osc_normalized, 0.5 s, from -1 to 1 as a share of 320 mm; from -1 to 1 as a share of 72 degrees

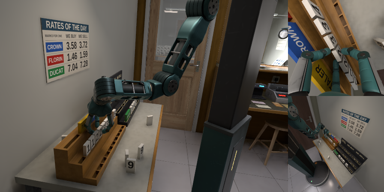R 276 367 115, 21 -6 -98, -89 41 -22, 34, tips 0 -25 152, 22 13 152, -22 13 152. Base. Camera -323 753 503, 64 -70 -31, -72 -69 7

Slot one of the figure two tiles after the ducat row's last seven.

[0.000, 0.000, 0.000, 0.000, 0.000, 0.000, 0.87, 0.000, 0.041, 0.000, -0.035, -0.023, -0.002, 0.035, -0.021, 0.000, 0.000, 0.000, 0.000]
